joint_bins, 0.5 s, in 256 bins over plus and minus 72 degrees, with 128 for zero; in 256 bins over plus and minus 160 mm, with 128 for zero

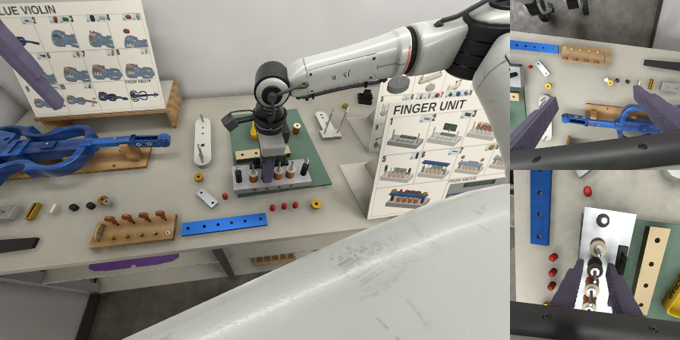R joints 100 41 -112 108 -87 73 -10, 432 -178 65, 0 0 -100, 97 -25 0, 39. L joints 112 37 -81 81 -75 115 -131, 483 219 346, 0 0 -100, 0 100 0, 128. Torso joints 399. Base. Head -22 53. Camera 139 -28 510, 56 -22 -80, -37 -93 0

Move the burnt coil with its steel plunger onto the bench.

127 128 127 128 127 127 128 43 128 128 128 128 128 128 128 255 128 128 128 128 128 128
